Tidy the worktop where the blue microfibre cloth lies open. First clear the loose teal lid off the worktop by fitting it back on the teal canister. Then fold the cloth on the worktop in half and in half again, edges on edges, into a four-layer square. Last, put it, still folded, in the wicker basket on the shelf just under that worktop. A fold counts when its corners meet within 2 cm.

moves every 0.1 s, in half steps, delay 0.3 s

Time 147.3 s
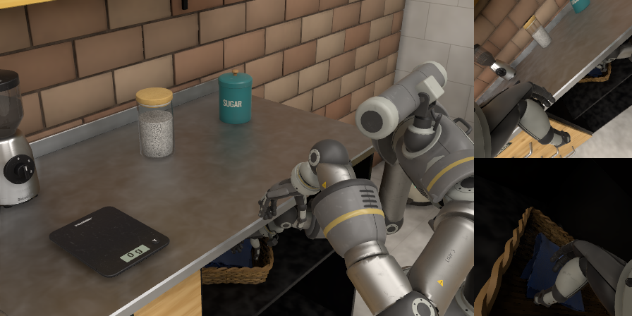C527 R506759597488599510407485533047t513503605i517569605m504557605r490557602l477559592e611725596 L525660494500600500575500434057t513495604i517425606m503426606r489425602l476423591e566657415

R514510499507508503500t500506500i500496500e513500501
R509506499504504502500t500506500e510500500
Re504500499
Rt500509498i500495499m500498499
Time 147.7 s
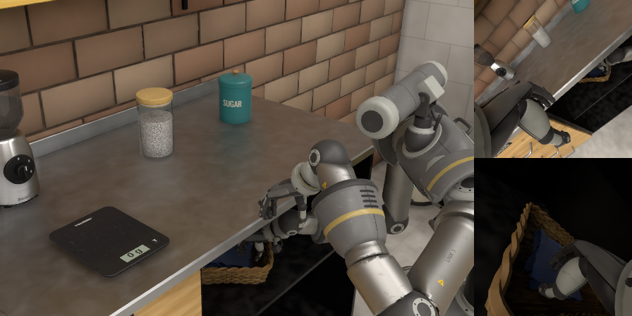C527 R509760597486598516409480537030t513516605i517560605m504557605r490558602l477560592e614725596 L525660494500600500575500434057t513495604i517425606m503426606r489425602l476423591e566657415

Rt500502500i501500500m500501500
hold
Ri500502500
hold
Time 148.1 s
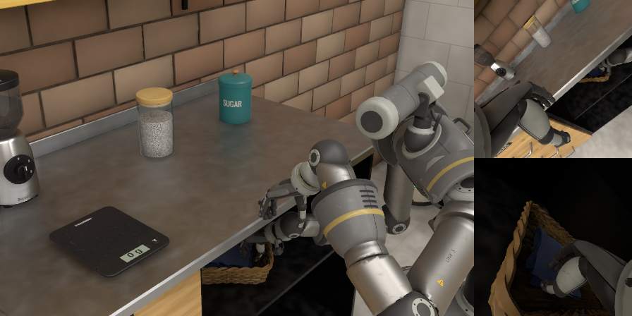C527 R510761597485597518410479538020t513523604i517555605m504556605r490558602l477560592e616725596 L525660494500600500575500434057t513495604i517425606m503426606r489425602l476423591e566657415

hold
R501516502
R501532502e500498510
R501534502e499496513
R501528502e501498504
R502524499e500500497
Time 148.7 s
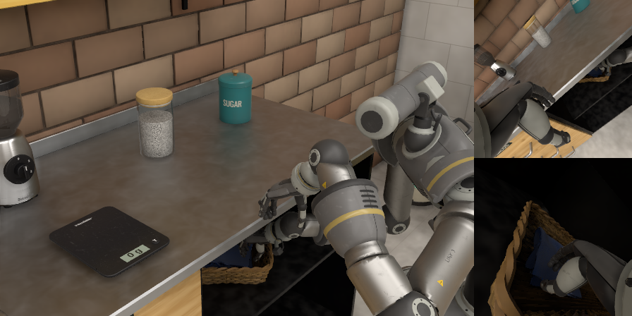C527 R510762597485597518410479538024t513521605i517557605m504558605r490558602l477560592e616725596 L525660494500600500575500434057t513495604i517425606m503426606r489425602l476423591e566657415

R502520499
hold
R502508499
Rm499499500
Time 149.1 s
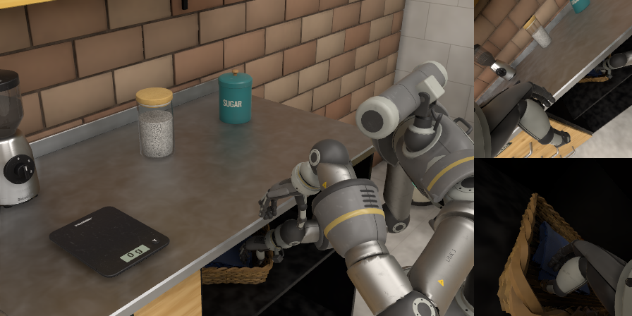C527 R510768597485597518410479538024t513521605i517557605m504558605r490558602l477560592e616725597 L525660494500600500575500434057t513495604i517425606m503426606r489425602l476423591e566657415

hold
R500508500500500500500t500502500m500498500r500499500l500498500
R498508501504502505500t500505500i500496501m500495500r500495500l500495500e504500502
R498508501505502511500m500495500l500495500e508498504
R498506501505500511500t500505500i500495500m500494500r500495500l500494500e508500501
R498506501503498508500t500504500i501494500m500494500r500495500l500494500
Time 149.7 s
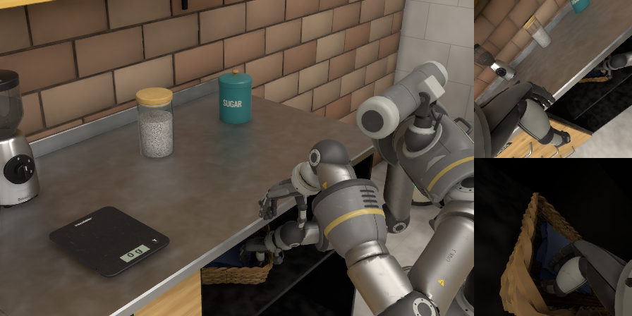C527 R510769597484597518410478538023t512521605i517557605m503558605r490558602l477559592e616725597 L525660494500600500575500434057t513495604i517425606m503426606r489425602l476423591e566657415

R497506502502500506500t500505500i500494500m500494500r500495500l501494500
R497504502t500505500i500494500m500493499r500495500l501494500
R497506502t500505500i500493499m500493499r500495500l500494500
R497506502t501506500i500492499m500493499r500495500l500494500
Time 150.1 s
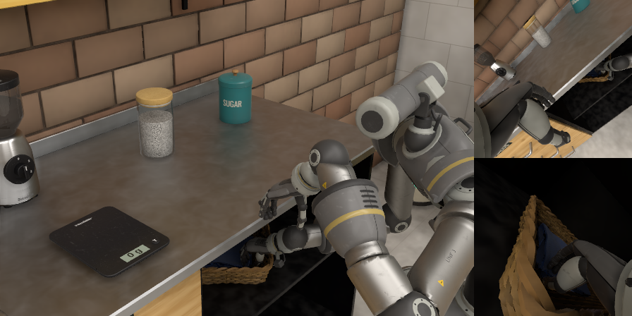C527 R509769598477595521412471537012t512527605i517552606m503552606r490551602l476552592e617725597 L525660494500600500575500434057t513495604i517425606m503426606r489425602l476423591e566657415

Rt501506499i500493499m500493499r500495500l500494500
Rt501508499i500498499m501493499r500495500
Rt501506499i500496499m501497499r500495500
Rt503520493i499489496m501494497
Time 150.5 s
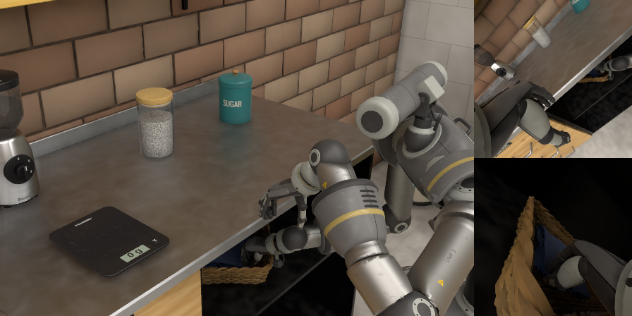C527 R508768598475594522413469537003t511531605i518546606m503546606r489545602l476544592e616725597 L525660494500600500575500434057t513495604i517425606m503426606r489425602l476423591e566657415

Rt505532485i498481492m501490494
R500506500t506539478i498477489m501488493
R497494500499500496500t506538478
R494482499497500492500m501488493
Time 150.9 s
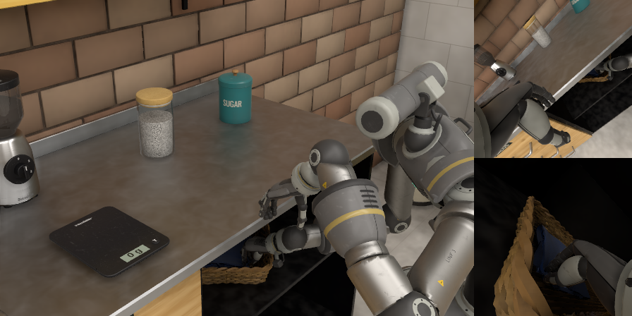C527 R508768598475594522413469537000t511532606i518545606m503544607r489539602l477540592e616725597 L525660494500600500575500434057t513495604i517425606m503426606r489425602l476423591e566657415

R490474500496500491500i497478489
R487468502496500491500m503488493
R482466506497500492500t507535479
R474464509498500494500m503489494
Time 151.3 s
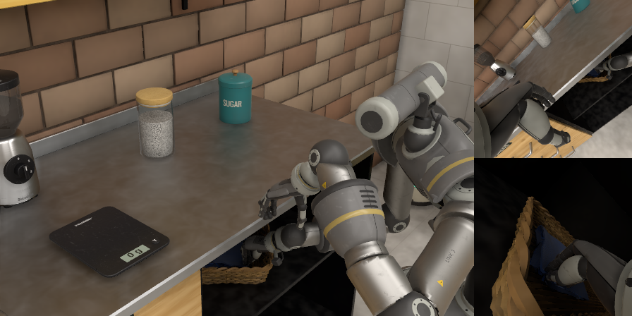C527 R508767598478595521412471538000t510536604i518543606m502543606r489538602l477540592e615725597 L525660494500600500575500434057t513495604i517425606m503426606r489425602l476423591e566657415

R470466509498500494500
R467468509497500492500
R468468511497500492500
R470470509496500495500t506532480
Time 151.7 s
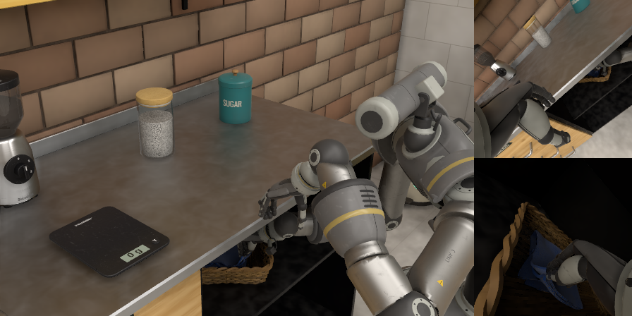C527 R504760599483597519410477538000t511537604i519543606m502542605r489538602l477540592e610724600 L525660494500600500575500434057t513495604i517425606m503426606r489425602l476423591e566657415

R482482506
R494494502
hold
hold
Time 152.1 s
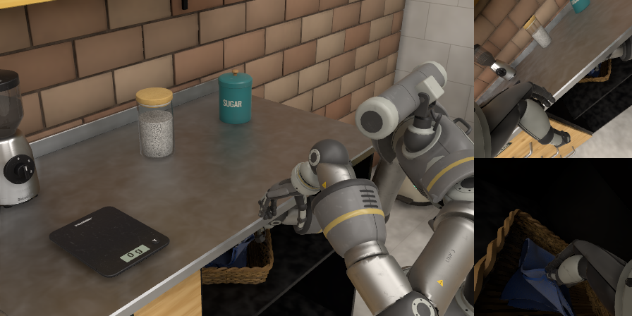C527 R497753601488598516409482539000t512539604i519543606m504539604r489538602l477540592e601723602 L525660494500600500575500434057t513495604i517425606m503426606r489425602l476423591e566657415

hold
hold
R488492501505500506500
R477482499507500513500
R472476498507500517500
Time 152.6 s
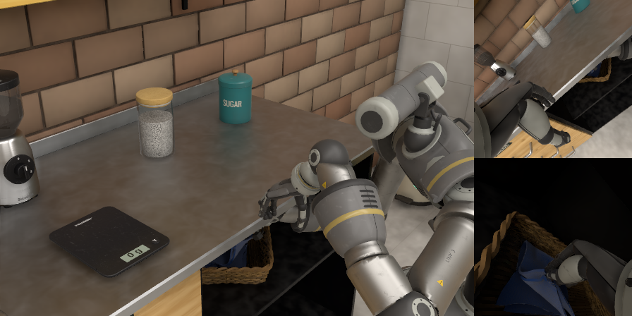C527 R496752601488598516409482539000t512540604i519543606m504539604r489538602l477540592e600723602 L525660494500600500575500434057t513495604i517425606m503426606r489425602l476423591e566657415

R473478500507500517500
R474478502508500519500
R473478500507500520500
R473478500506500518500e490498500
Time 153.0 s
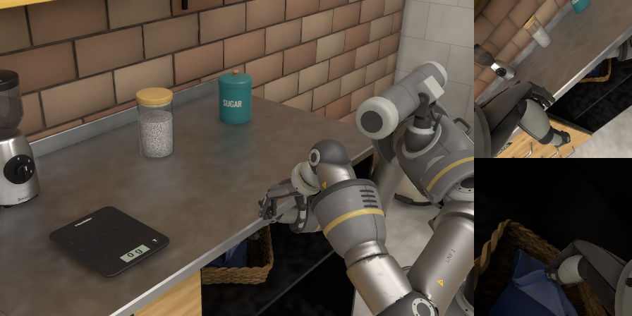C527 R492748601479596521412472538000t512540604i519543606m504539604r489538602l477540592e599723601 L525660494500600500575500434057t513495604i517425606m503426606r489425602l476423591e566657415

R474480502506500515500
R484488502505500511500
hold
hold
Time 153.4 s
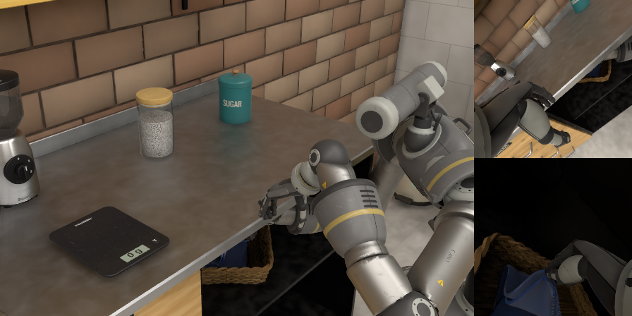C527 R485743602467591525416459536000t512540604i519544606m504539604r489538602l477540592e597723600 L525660494500600500575500434057t513495604i517425606m503426606r489425602l476423591e566657415

R500500500
hold
hold
hold
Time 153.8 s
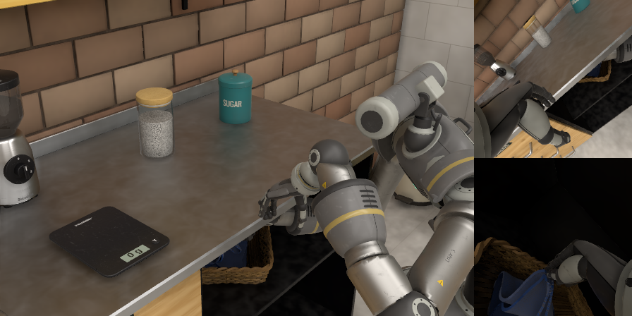C527 R484742602464589527418456535000t512540604i519544606m504539604r489538602l477540592e596723600 L525660494500600500575500434057t513495604i517425606m503426606r489425602l476423591e566657415

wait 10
R496490501502500503500
R491482501504500509500
R488478501504500512500
R488478501504500512500
R488476501505500511500
R488478501505500511500
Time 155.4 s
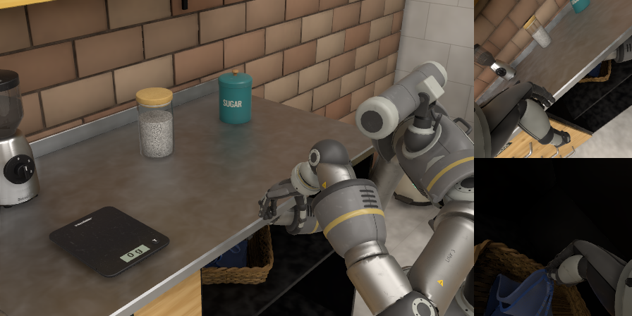C527 R483740602461588528419453535000t512540604i519544606m504539604r489538602l477540592e596723599 L525660494500600500575500434057t513495604i517425606m503426606r489425602l476423591e566657415

R493486500503500508500
hold
hold
hold
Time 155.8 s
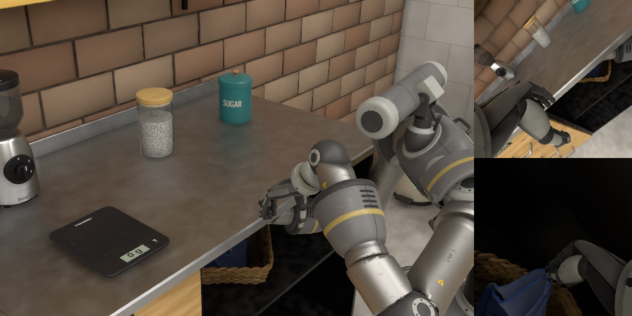C527 R480735602454583531423445533000t512540604i519544606m504539604r489538602l477540592e595724598 L525660494500600500575500434057t513495604i517425606m503426606r489425602l476423591e566657415

hold
hold
hold
hold
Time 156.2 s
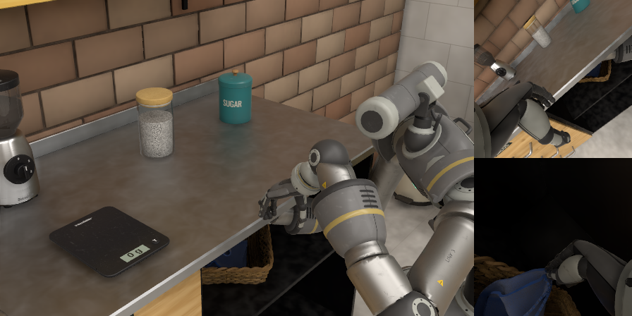C527 R480735602453582531424444533000t512540604i519544606m504539604r489538602l477540592e595724598 L525660494500600500575500434057t513495604i517425606m503426606r489425602l476423591e566657415

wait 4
R505512489500502493500
R511524477499502486500
R513530471499502481500
R514530472500504480500
R517530475500504480500
R520532480498502480500e496498501
